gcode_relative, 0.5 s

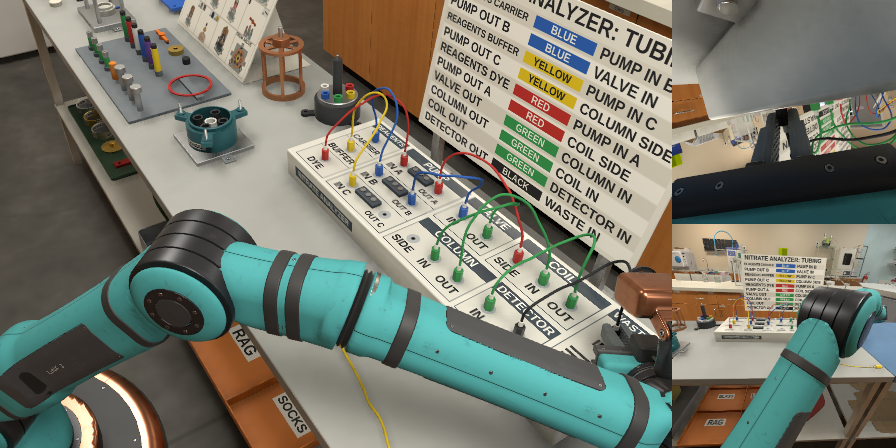R 765 -644 80, 65 67 -35, -72 69 1, 12. Camera 105 -848 769, 48 59 -65, 78 -63 0

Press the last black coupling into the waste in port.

G91 G1 X-0.5 Y0.1 Z-7.9 A0.0 B0.0 C0.0 S0.0
